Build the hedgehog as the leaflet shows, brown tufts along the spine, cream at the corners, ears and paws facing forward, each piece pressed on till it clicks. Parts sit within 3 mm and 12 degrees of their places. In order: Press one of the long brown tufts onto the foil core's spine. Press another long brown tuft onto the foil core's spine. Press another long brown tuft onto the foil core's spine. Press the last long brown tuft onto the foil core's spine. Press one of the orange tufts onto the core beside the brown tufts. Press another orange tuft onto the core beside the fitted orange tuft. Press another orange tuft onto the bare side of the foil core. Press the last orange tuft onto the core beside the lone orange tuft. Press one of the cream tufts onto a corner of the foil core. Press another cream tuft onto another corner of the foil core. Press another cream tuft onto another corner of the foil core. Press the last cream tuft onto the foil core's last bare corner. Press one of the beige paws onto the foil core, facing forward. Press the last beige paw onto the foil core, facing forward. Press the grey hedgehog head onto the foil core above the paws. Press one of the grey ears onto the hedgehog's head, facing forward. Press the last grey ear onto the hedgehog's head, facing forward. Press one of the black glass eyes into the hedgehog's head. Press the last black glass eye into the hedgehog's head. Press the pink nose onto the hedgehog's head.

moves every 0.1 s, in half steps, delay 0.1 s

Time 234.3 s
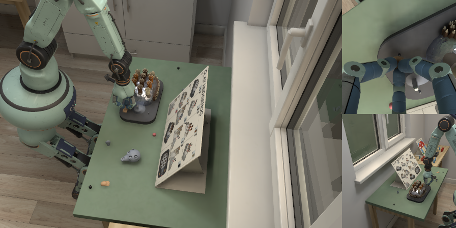C551 R458786493500600501591500541003t500488645i506504642m491505645e425643500

R494500474
R491500467
R490500463
R490500461498498500500
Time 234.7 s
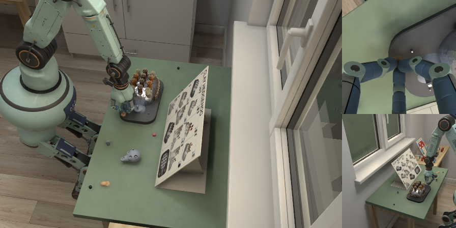C551 R456786486500600501591499541003t500488645i506504642m491505645e425643497

R490500459
R490502459
R490506461
R491518469
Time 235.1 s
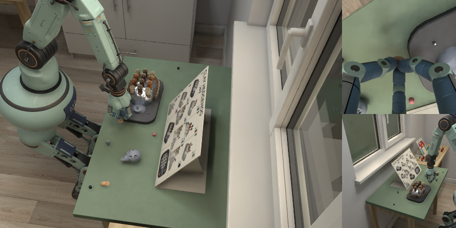C551 R454786477500600500591500542003t500488645i506504642m491505645e424643493

R494528480
R497530490
R498526498
R498518500
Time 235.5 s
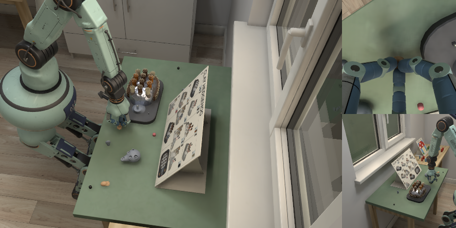C551 R453792474500600500591500542003t500488645i506504642m491505645e429647489

R500510500
R502504500
hold
hold
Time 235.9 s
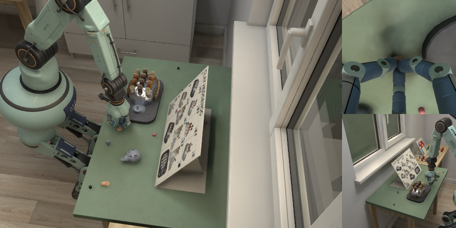C551 R453794474500600500591500542003t500488645i506504642m491505645e431648489

hold
R500502500
R500506500
R500508500
R500508500
R500506500
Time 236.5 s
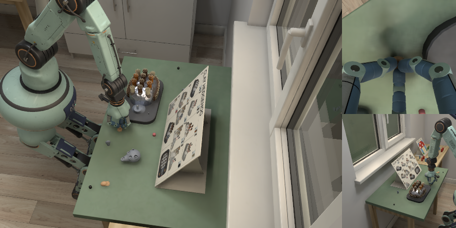C551 R453795474500600500591500542004t500488645i507504642m491505645e432649488

R500500500t500508495i492496495m512493492
Rt500509496i491495495m513492492
hold
hold
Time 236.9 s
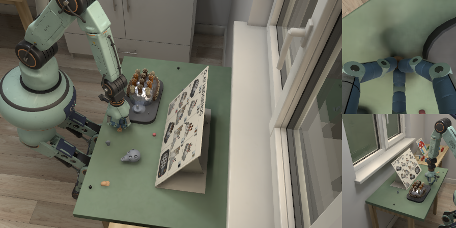C551 R453795474500600500591500542003t500488645i506504643m491505645e432649488

Rt500509495
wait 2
Rt500506496i494497496m510494493
Rt500500499i502501500m502499498
Rt500495501i508505503m495503501
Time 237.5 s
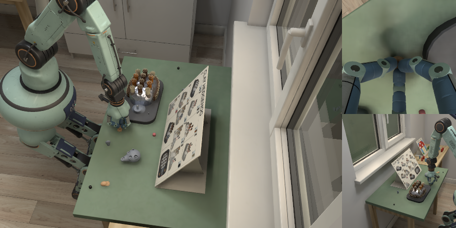C551 R453795474500600500591500542004t500488644i507504642m491505645e432649488

Rt500494502i509505504m493504502
Rt500494503i510506505m492504503
Rt500494501i510506504m493503501
Rt500493500i512507502m494503500
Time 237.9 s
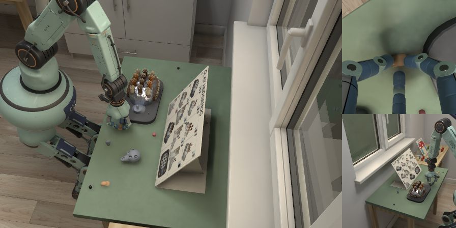C551 R453795474500600500591500542022t500481647i516509647m484510647e432649488

Ri511506501
Ri509505501
hold
Ri504502501
Ri503502501
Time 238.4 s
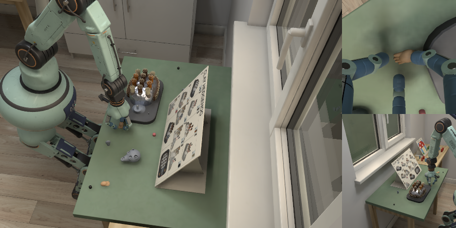C551 R453795474500600500591500542034t500476646i523513647m480512646e432649488

Ri502502501
hold
Ri501501501
R500500500
R500500498i500501501
R500502496
R499502492i499500500
R499502488
R497502486i498499500
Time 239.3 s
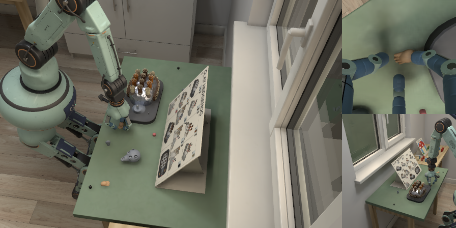C551 R453795473500600500591500542034t500476646i523514647m480512646e431649488

R496502484
R496502484i498499500
R499500486
R499502490
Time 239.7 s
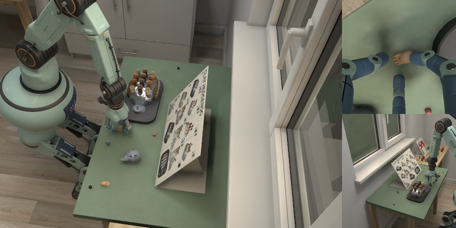C551 R452795470500600500591500542032t500476646i521513647m480512646e431650486

R497502494i499499499
R498500496
R500500498
hold
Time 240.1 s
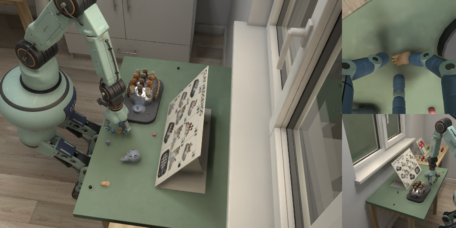C551 R452795468500600500591500542031t500476646i520512646m480512646e431650485

hold
hold
R500498500t500501500i500500501
R498496500
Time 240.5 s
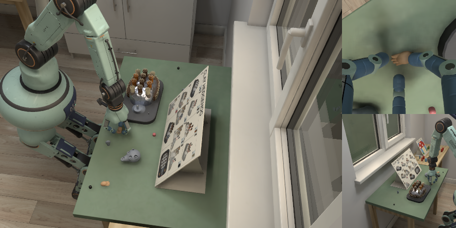C551 R452795468500600500591500542031t500476646i520512646m480512646e431650485

R498496504500498500500
R499496508500496500500
R499496510500496500500i501500500
R499500510500496500500i500500499
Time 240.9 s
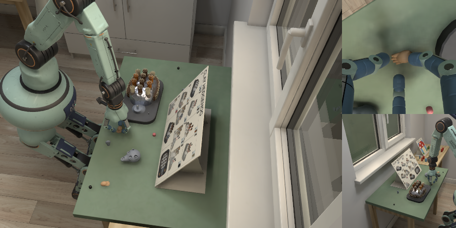C551 R452794470500600500590500544031t500477646i520512647m480512646e430649487

R501506510500496500500
R501508508500496500500
R501508506500496500500
R500508502
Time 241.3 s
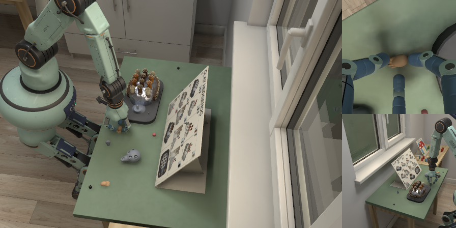C551 R452795472500600500589500546030t500477646i520511646m480512646e431650487

R500508500
R500506500
R500504500
R500504500
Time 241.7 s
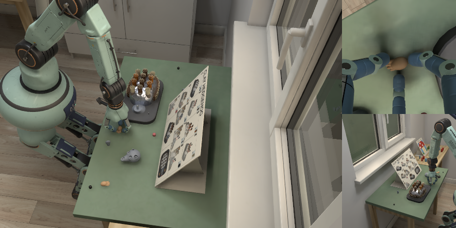C551 R452797472500600500589500547031t500477646i520511646m480512646e433651486

R500504500
R500504500
hold
R500500500i501501500
Rt500503499i497498499m504498499
Rt500506498i492495497m508495497
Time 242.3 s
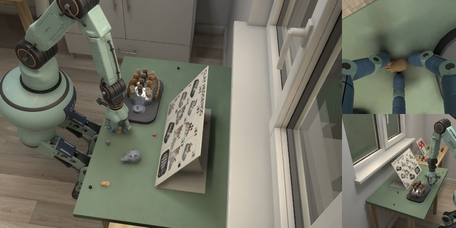C551 R452797472500600500588500547031t500477646i520512646m480512646e433651486

Rt500507497i491495496m509495496
Rt500505498m507496497
Rt500504499i496498499
Rt500502500i498499500m502499500
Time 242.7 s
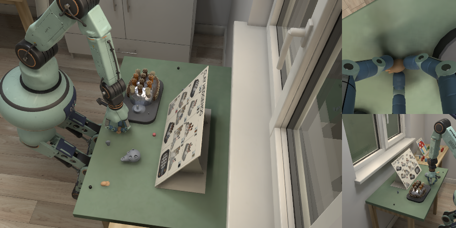C551 R452797472500600500589500547016t500483644i513508643m487508644e433651486

Rt500501500i499500500m501500500
Rm501499500
Rt500499500i500500501m500499500
Rt500501500i499499500m501499499
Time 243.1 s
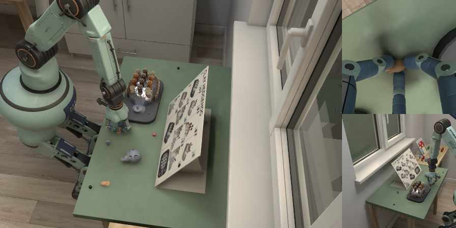C551 R452797472500600500589500547017t500483645i514508644m486508644e433651486

hold
Rt500501500i499500500m501500500
Rt500501500i499499500m502499500
R500498500
R500494500t500502499i498499499
R500486502
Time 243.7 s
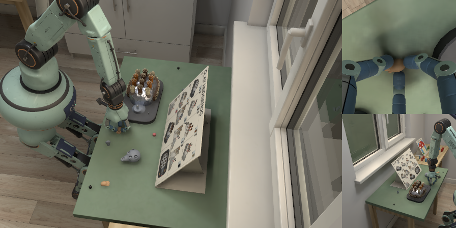C551 R452797472500600500589500547017t500483645i514508645m487508645e432650486

R498478500i497499499
R498470502t500502500m502498499
R500464502
R505466514i498499499m503498499
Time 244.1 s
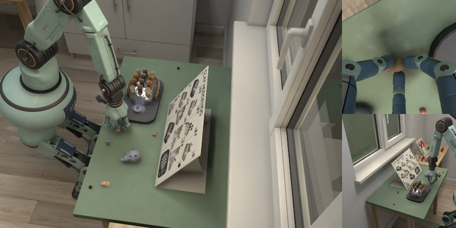C551 R452791472500600500589500546016t500483645i513508645m486508645e427646489

R509474527
R512486537t500503499i498498499
R512498539
R512502539
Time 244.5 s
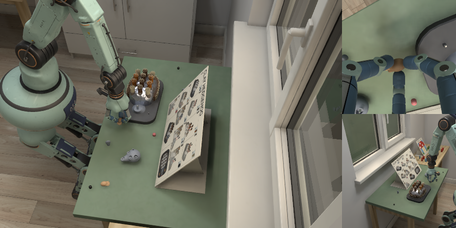C551 R454787478500600500589500547015t500483646i513507645m487508645e425643494

R512500539500502500500i497499499
R512500539
R512500539502502500500
R511500535m504498498
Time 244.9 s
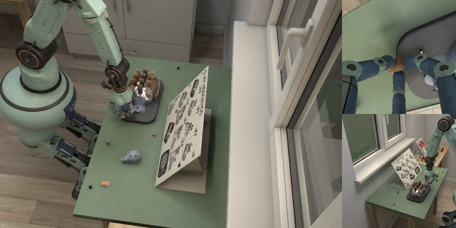C551 R456787487500600499589500546015t500484645i513508645m487508645e426643498

R509500529
R506500520
R503500512m503498499
R503500508
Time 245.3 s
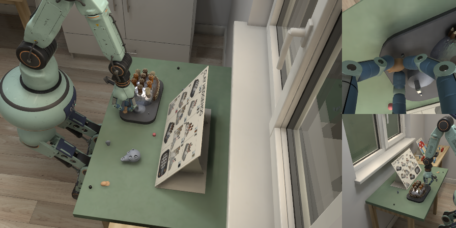C551 R458787492500600500589500545015t500484645i513508645m487508645e427644500

hold
R500500500500502500500
hold
hold
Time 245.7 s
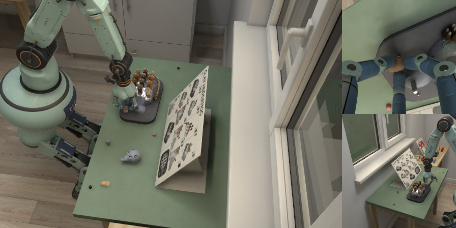C551 R458787493500600500590500544015t500484645i513508645m487508645e427644500

R500504500
R500508500
R502508500
R502506500
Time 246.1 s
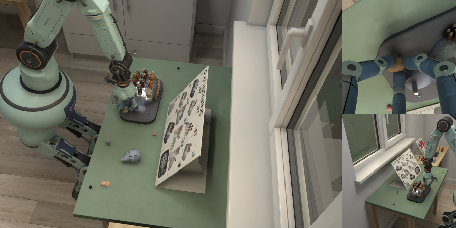C551 R458788493500600500590500544015t500484645i513508645m487508645e428644500

R500506502
R500508502
hold
hold
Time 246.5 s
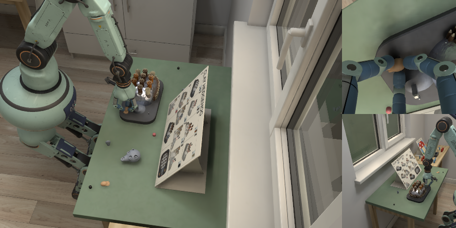C551 R459790493500600500590500544015t500484645i513508645m487508645e429645500

R500500500
hold
hold
Rm504497498
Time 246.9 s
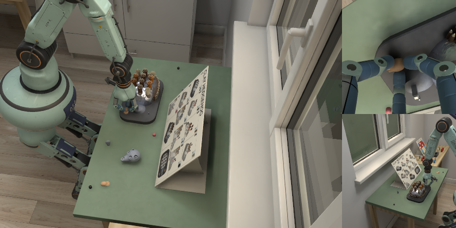C551 R459789493500600500590500544015t500484645i513508645m487508645e429645500

R500502498
hold
R500500498
R498500498i497498499
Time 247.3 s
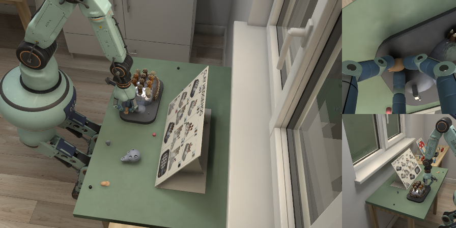C551 R459790493500600500590500544015t500484645i513508645m487508645e429645500

R498502500m503498498
R500504500
R500508500
R500510500t500503499m504497498
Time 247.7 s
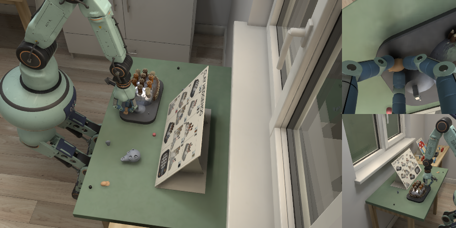C551 R459790493500600500590500544014t500484645i512507645m487508645e430646499

R498510500i497498499m505497498
R498508500t500504499i497497499m507497497
R500500500
hold
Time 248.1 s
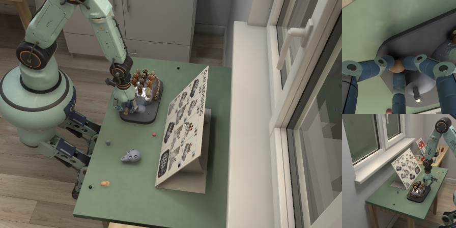C551 R458791493500600500590500544014t500484646i512508644m487508645e430646499

Rt500504498i496497498m506496497
hold
hold
hold
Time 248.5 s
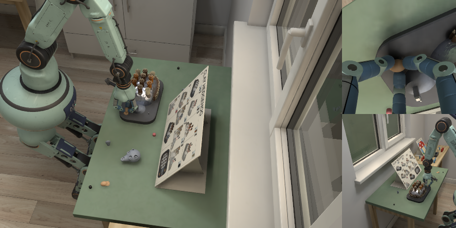C551 R459790493500600500590500544014t500484645i512507645m487508645e430646499

R498502500
hold
hold
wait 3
R498502502
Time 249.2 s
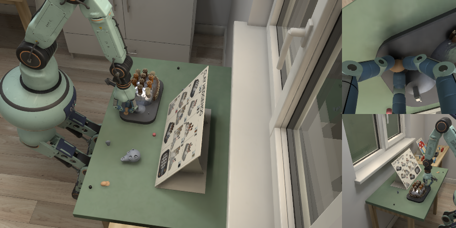C551 R458790493500600500590500544014t500484645i512507645m487508645e430646499

hold
R496502502
hold
hold
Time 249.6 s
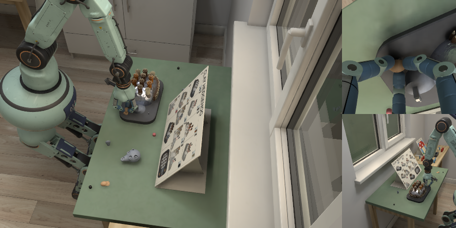C551 R458790493500600500590500544014t500484645i512508644m487508645e430646499

R498500502
hold
R498502500
hold
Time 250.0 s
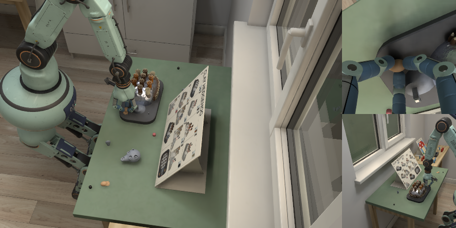C551 R458790493500600500590500544014t500484645i512508645m487508645e430646500

R496502502
hold
hold
R498502500
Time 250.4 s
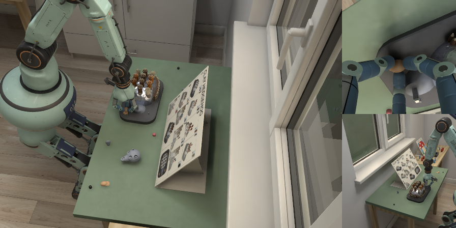C551 R458790493500600500590500544014t500485645i512508645m487508645e430646500

hold
hold
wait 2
R496502502i497497498
Rt499503499
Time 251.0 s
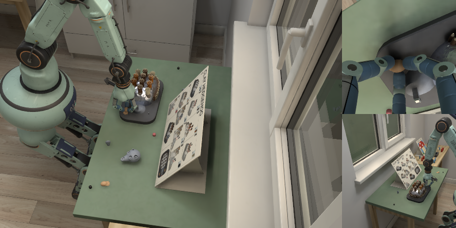C551 R458790493500600500590500544014t500485645i512508645m487508645e430646500

R496502502t499503499
R494502503t499503499
Rt499503499
Rt499502499i499497499m506497497
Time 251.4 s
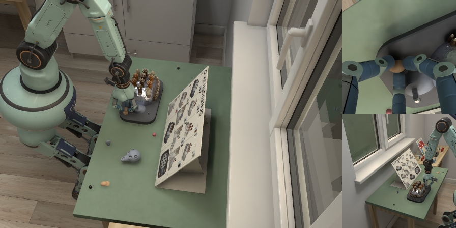C551 R458790494501600500590500544014t500485645i511508644m486508645e429645500

Rt499502499
R496502502t499502499i499498500
Rt499502499m505496498
Rt499502499
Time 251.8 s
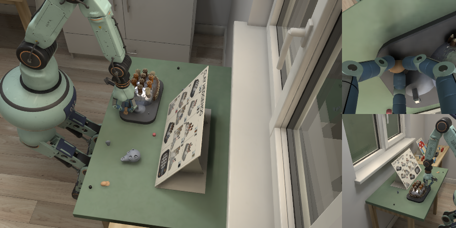C551 R458790494500600500590500544014t500485645i512507645m486509645e429645500

Rt499502499
Rt499502499
Rt499502499
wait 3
Ri498499499
hold
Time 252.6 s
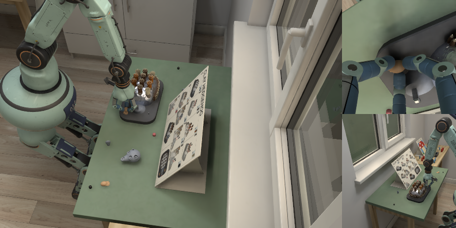C551 R458790494500600500590500544014t500485645i512507645m486509645e429645500

hold
R498504500
hold
Rm506495497
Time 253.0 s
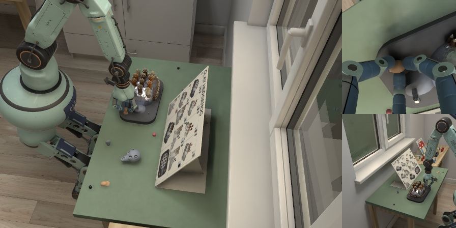C551 R458790494500600500590500544014t500485645i512508645m486509645e430646500

Rm506496498
hold
R498504500
Rm505496497
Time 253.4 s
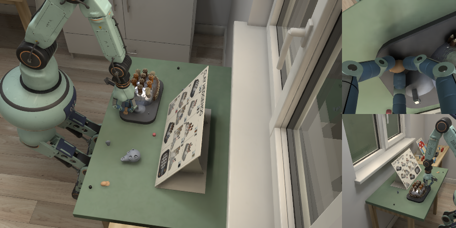C551 R458791494500600500590500544014t500485645i512508645m487509645e430646500

hold
hold
Rt499501500
Rm505496498
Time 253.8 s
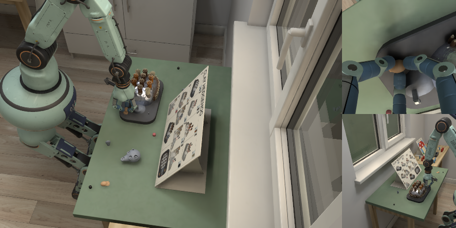C551 R458791494500600500590500544014t500485645i512508645m487509645e430646500

Ri497498498
hold
hold
R498504500
R498506500
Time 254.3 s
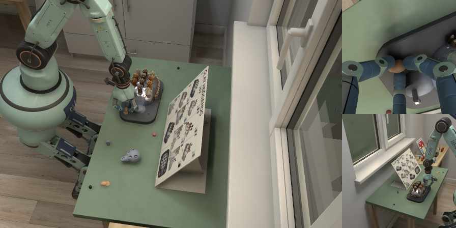C551 R458791494500600500590500544014t500485646i512508645m487509645e430646500

hold
R498506500
Rt499503499i496497498m506495498
R500506498t499503499
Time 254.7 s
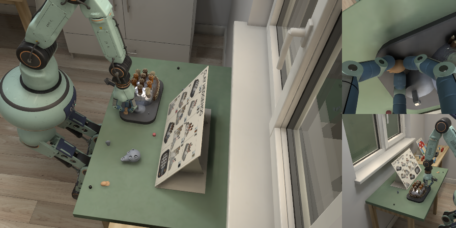C551 R458791494500600500590500544015t500485646i512508645m487509645e431646500

R500506498t499503499
R500508500i495497497
R498508500
hold
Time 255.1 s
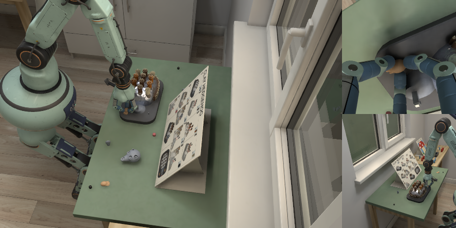C551 R458792494500600500590500544014t500485646i513508645m487509645e431647500

R500500500
hold
hold
hold
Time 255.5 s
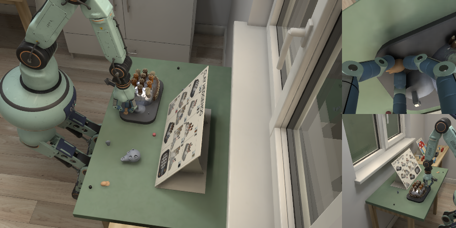C551 R458792494500600500590500544014t500484646i512508645m487509645e431646500

hold
Ri495499498m504494498
R498502498
hold
hold
R498500500
hold
hold
R498500498i496498498
Rt499503498
Ri497498498
Rt499502499i498499499m503495498
hold
Ri497499499
Rm504494498
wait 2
Rm503495498
R498500500
hold
Rm504494497
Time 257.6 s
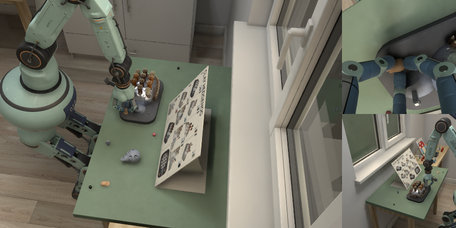C551 R458791494500600500590500544014t500485645i512509645m487509645e430646500

R498498498m505494497
Ri498498499m504494497
Rm505494497
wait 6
R500500500
hold
Rt499502500i496498499
hold
Rt500501500i498499499m502498499
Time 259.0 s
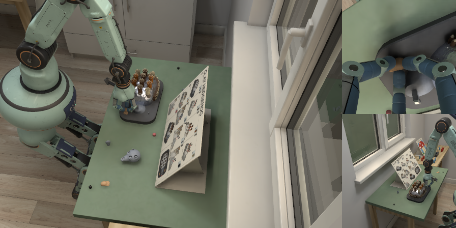C551 R458791494500600500590500544011t500486645i511507645m489507645e430646500

Rt500500499i500500499m501500500
Rt500498500i502501500m498501500
Rt500496500i504502500m497502500
hold
Ri502501500
Rm498500500
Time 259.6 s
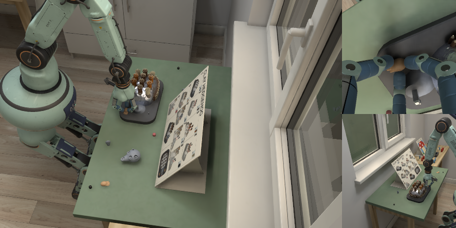C551 R458791494500600500590500544018t500482645i514509645m486509644e430646500

Rm499500500
R500498500
R500490500t500498500i502501501m498501501
R500476498t500497501i503501502m497501502
R500460496t500497501i503501502m497502502
R497452486i503501501
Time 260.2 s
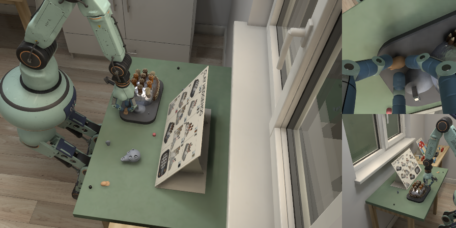C551 R458787493500600500590500544023t500480646i516510646m483509646e425642500

R492456459
R487468431
R486484415500506500500m499500500
R485496411500512500500t500498500i501500500m498501500
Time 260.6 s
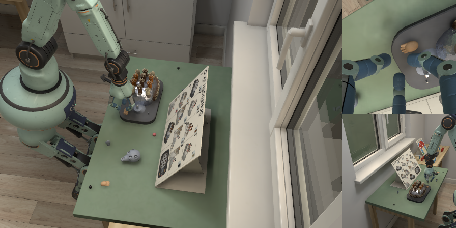C551 R456779483500600501590499544026t500479646i518511647m482511646e418639497

R483500407498514502500
R483502407498516502500t500498500i502501500m498501500
R485502409498516500500i501501500
R485502407498516500500t500499500i501501500
